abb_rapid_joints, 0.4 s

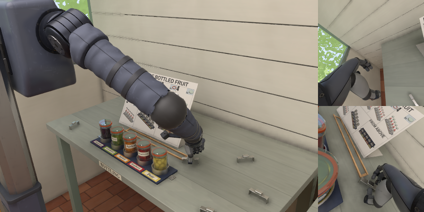R joints 24 56 -67 82 76 -13 -23, 464 -296 19, 6 4 -100, 80 60 7, 16, tips 18 25 106, 17 69 107, 6 43 75, -10 40 66, -22 39 60. L joints 72 108 -91 132 48 -53 66, 368 470 320, 0 0 -100, -91 -42 0, 69, tips 16 -5 125, 23 -88 125, 7 -89 126, -10 -40 66, -21 -39 60. Torso joints 920. Base. Camera -304 -963 700, 62 68 -40, 72 -69 -6
T_ROB_R: MoveAbsJ [24.3,55.6,-66.9,82.4,75.6,-13.4,-23.1], vmax, fine, tool0;
T_ROB_R: g_MoveTo 16.2;
T_ROB_R: Set_thumb [17.5,24.9,106.2];
T_ROB_R: Set_index [17.4,68.8,107.5];
T_ROB_R: Set_middle [5.9,43.4,74.6];
T_ROB_R: Set_ring [-9.7,40.4,66.0];
T_ROB_R: Set_little [-21.7,38.9,59.8];
T_ROB_L: MoveAbsJ [72.5,108.5,-90.6,131.7,47.5,-52.7,65.8], vmax, fine, tool0;
T_ROB_L: g_MoveTo 68.6;
T_ROB_L: Set_thumb [15.6,-5.0,124.6];
T_ROB_L: Set_index [23.4,-88.2,125.4];
T_ROB_L: Set_middle [6.5,-89.0,125.6];
T_ROB_L: Set_ring [-10.1,-40.1,65.9];
T_ROB_L: Set_little [-21.4,-38.6,59.8];
Set_torso [920.0];
Set_base [0.0,0.0,0.0];

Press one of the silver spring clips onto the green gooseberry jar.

T_ROB_R: MoveAbsJ [24.3,55.5,-66.9,82.3,75.5,-13.4,-23.1], vmax, fine, tool0;
T_ROB_R: g_MoveTo 8.8;
T_ROB_R: Set_thumb [17.5,29.9,106.2];
T_ROB_R: Set_index [17.4,63.8,107.5];
T_ROB_R: Set_middle [5.9,43.4,74.7];
T_ROB_R: Set_little [-21.5,38.6,59.8];
T_ROB_L: g_MoveTo 68.9;
T_ROB_L: Set_thumb [15.8,-5.1,124.6];
T_ROB_L: Set_index [23.5,-88.4,125.4];
T_ROB_L: Set_middle [6.5,-89.2,125.6];
T_ROB_L: Set_ring [-10.2,-40.6,65.8];
T_ROB_L: Set_little [-21.0,-39.1,59.5];
Set_base [0.1,0.0,0.0];
